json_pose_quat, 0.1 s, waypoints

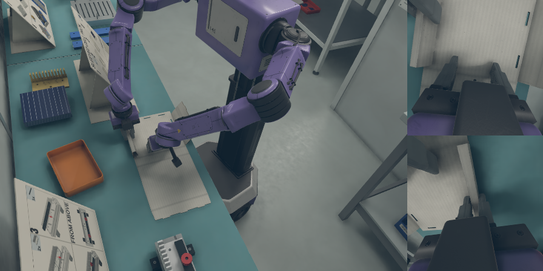R 531 -9 879, -8 2 -100, 96 -28 -8, 17. L 463 91 870, -13 -49 -86, -97 25 0, 66. Base. Camera 877 742 1820, -46 -47 -75, -78 61 10
{"right": {"position": [0.531, -0.009, 0.879], "rotation": [0.032, -0.798, -0.601, 0.025], "gripper": 0.017}, "left": {"position": [0.463, 0.091, 0.870], "rotation": [0.205, 0.591, -0.764, 0.159], "gripper": 0.066}, "base": [0.000, 0.000, 0.000]}

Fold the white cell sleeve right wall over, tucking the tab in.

{"right": {"position": [0.532, -0.007, 0.875], "rotation": [0.026, -0.797, -0.603, 0.020]}, "left": {"position": [0.463, 0.091, 0.862], "rotation": [0.204, 0.593, -0.762, 0.160]}, "base": [0.000, 0.000, -0.001]}
